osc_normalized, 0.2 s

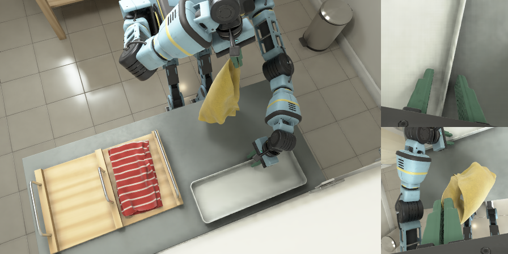R 444 -47 488, 26 25 -93, 0 -97 -26, 2. L 662 21 32, 0 -34 -94, -100 0 0, 30. Base. Camera 827 -370 1205, -32 16 -94, 35 93 4

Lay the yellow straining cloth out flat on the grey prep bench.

[0.000, 0.000, 0.000, 0.000, 0.000, 0.000, 1.00, 0.000, -0.005, -0.008, 0.000, 0.000, 0.000, 0.45, 0.000, 0.000, 0.000]
